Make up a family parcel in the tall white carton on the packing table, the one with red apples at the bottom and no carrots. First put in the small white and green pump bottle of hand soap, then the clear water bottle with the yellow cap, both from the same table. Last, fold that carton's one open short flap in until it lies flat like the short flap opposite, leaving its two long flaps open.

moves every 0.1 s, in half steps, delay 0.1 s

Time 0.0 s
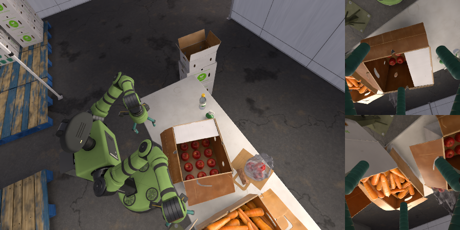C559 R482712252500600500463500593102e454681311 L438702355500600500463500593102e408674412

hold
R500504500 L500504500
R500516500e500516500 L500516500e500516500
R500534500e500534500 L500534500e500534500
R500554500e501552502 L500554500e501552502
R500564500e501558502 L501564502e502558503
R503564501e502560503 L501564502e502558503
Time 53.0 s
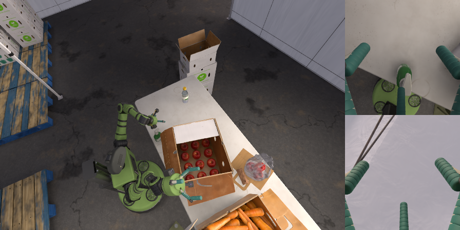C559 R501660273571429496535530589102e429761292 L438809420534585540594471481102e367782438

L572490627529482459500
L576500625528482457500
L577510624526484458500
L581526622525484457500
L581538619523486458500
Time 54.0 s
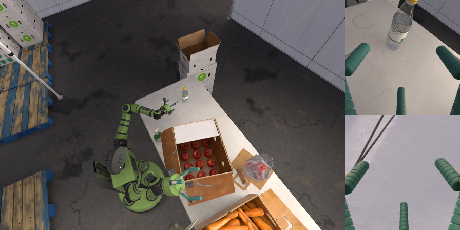C559 R501660273570429496535530589102e429761292 L470819469557538573568429484102e370799447

L579592581515492463500
L578590579514494466500
L573584575514494468500
L561568566511496475500
L547552554507498481500
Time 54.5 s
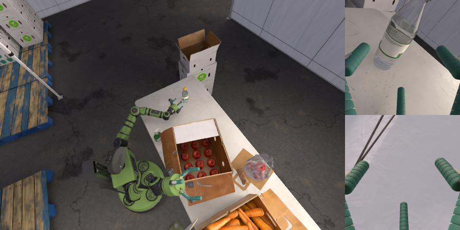C559 R501660273571429496535530589102e429761292 L486836486559516579550416479102e383812446

L528532535505500490500
L515518517
L507508503501500497500
hold
hold
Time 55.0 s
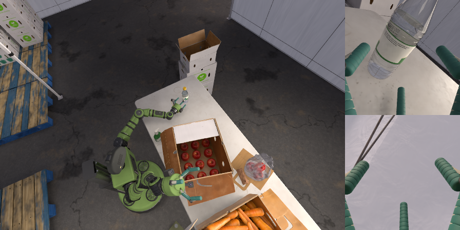C559 R501660273570429496535530589102e429761292 L491841492559509580545414477102e389819444

hold
hold
hold
L500502500
L501502502
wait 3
L510500517e512496493
L520500532
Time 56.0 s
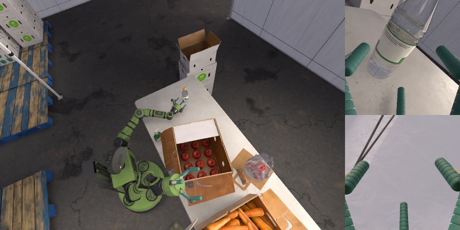C559 R501660273570429496535530589102e429761292 L491842492559509580545414477102e390819444

L531500547
L533502548
L533504548
L532504546
L529504541
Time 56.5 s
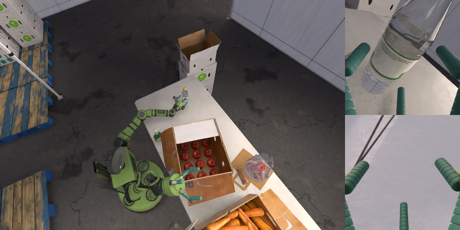C559 R501660273571429496535530589102e429761292 L497842500559509580545414477102e396821440

L528504535
L519504524
hold
hold
L500500500502500499460
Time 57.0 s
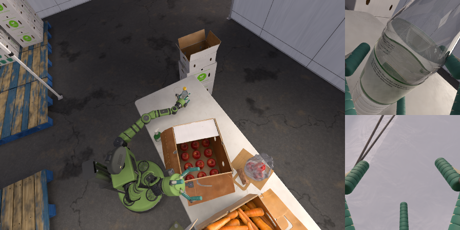C559 R501660273571429496535530589102e429761292 L502843507559509580545414477102e405825434

L500500500502500499460
L500500500501500502460
L500500500501500502460
L500500500500500500490
L500500500500500500490
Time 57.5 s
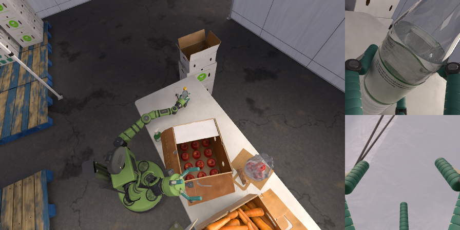C559 R501660273570429496535530589102e429761292 L502843507559509580545414477082e405825434

L500500500500500500490
L500500500500500500490
hold
hold
hold
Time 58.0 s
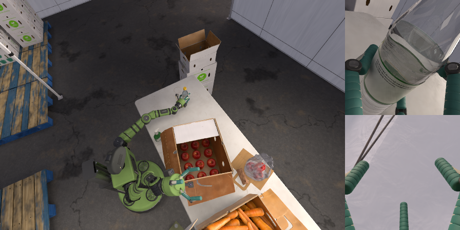C559 R501660273570429496535530589102e429761292 L501843507559509580545414477082e405825434

hold
hold
R500494500e499494498 L500494500
R500486500e499488498 L500486500e502484499
R500476500e499478498 L500476500e502474499
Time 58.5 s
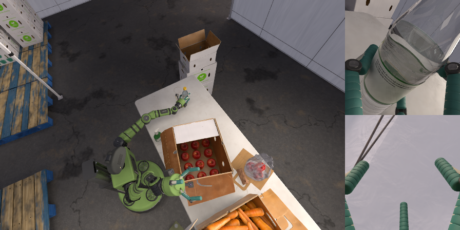C559 R501660273570429496535530589102e429760292 L502843507559509580545414477082e405825434

R499468498e500468500 L500462500e502464499
R497460495e501460502 L499454498e502458499
R498452497e500452500 L499446498e500450500
R499444498e499446491 L499440498e498444501
R499436498e499442475 L499432498e498440501
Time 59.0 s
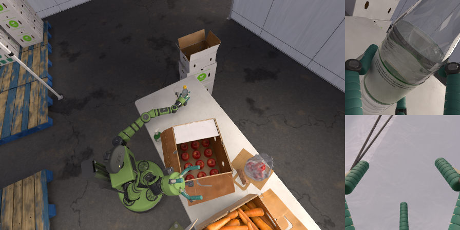C559 R501653273570429496535530589102e429754292 L502836507559509580545414477082e405818434

R498434497e498440471 L497430499e498440501
R497436495e497442476 L499434498e498440501
R498442497e499444494 L499440498e500444500
R497446499e500446504 L500446500e502444499
R500446500e500446504 L500446500e500446500
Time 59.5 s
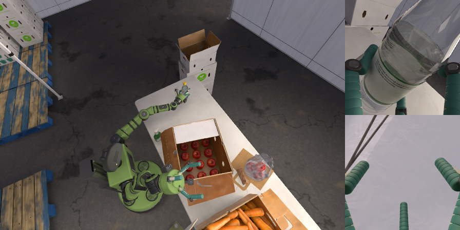C559 R501640273570429496535530589102e429742288 L502823507559509580545414477082e404806434

R500446500e501446502 L499444498e500444500
R499444498e500444496 L499440498e500444500
R497446495e500446500 L499442498e500446500
R496444498e500446496 L499442498e500446500
R499446498e500446500 L499444498e500446500
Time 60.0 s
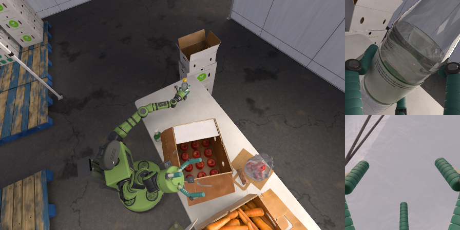C559 R501629273571429496535530589102e429730288 L502811507559509580545414477082e405795434

R500448500e500446504 L499446498e500446500
R498446497e501446497 L497442499e500444500
R498446497e500446496 L499444498e500446500
R498446497e500446496 L499442498e500446500
R498446497e501448502 L499444498e500448500
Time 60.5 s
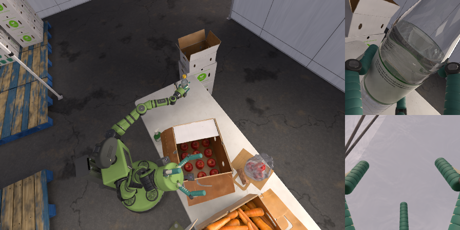C559 R501617274571429496535530589102e429719287 L502800507559509580545414477082e404783434

R499448498e502448508 L499446498e500448500
R500446500e500446500 L500444500e500446500
R499446498e500446500 L500444500e500446500
R496446498e498446501 L499444498e500446500
R497448495e500448504 L498444497e500446500
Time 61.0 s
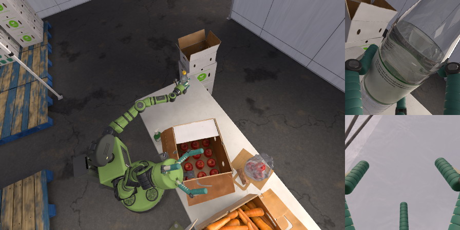C559 R501606274571429496535530589102e429708288 L502789507559509580545414477082e405772434

R499446498e500446500 L499444498e500446500
R499444498e500446496 L498442501e500444500
R499446498e501446502 L500444500e500444500
R498446497e499446503 L499444498e500444500
R498446497e500446504 L498442497e500444500
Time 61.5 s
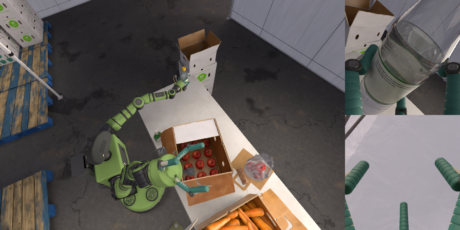C559 R501595274571429496535530589102e429697288 L502778507559509580545414477082e405761434

R497442499e501444497 L499440498e500444500
R496444498e499446503 L499442498e500444500
R499446498e500446500 L499442498e500446500
R499448498e499446503 L499444498e500446500
R499448498e499448503 L499444498e500446500
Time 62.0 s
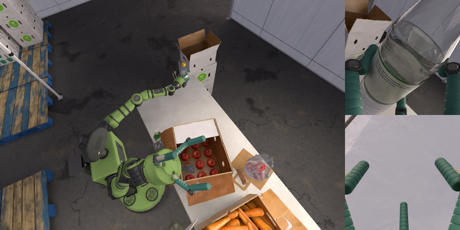C559 R501584273571429496535530589102e429685288 L502767507559509580545414477082e405750434

R498448497e499448503 L497446499e500446500
R496446498e501448502 L499444498e500446500
R496446498e502448503 L499446498e500446500
R498450497e501448513 L499448498e502448499
R498456497e502450527 L499454498e502452499
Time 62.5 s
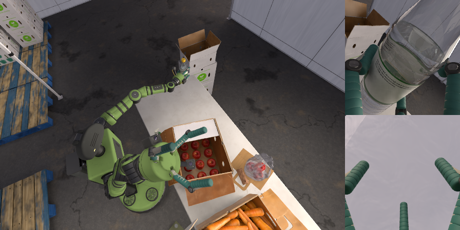C559 R501573274570429496535530589102e429674288 L502756507559509580545414477082e405739434

R499464498e501460525 L499462498e502460499
R500474500e500470516 L499472498e502470499
R499484498e500482504 L499480498
hold
hold
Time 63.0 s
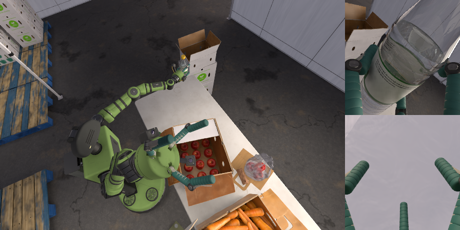C559 R501566274571429496535530589102e429666292 L502749507559509580545414477082e405731434

hold
hold
L498496501
hold
hold
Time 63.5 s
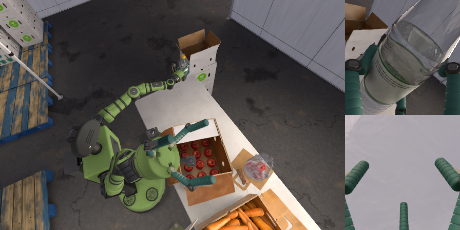C559 R501565273571429496535530589102e429666292 L502748507559509580545414477082e405730434

hold
R498500489500504500500
R496500479499510498500
R496500463496518498500
R493500450495526496500
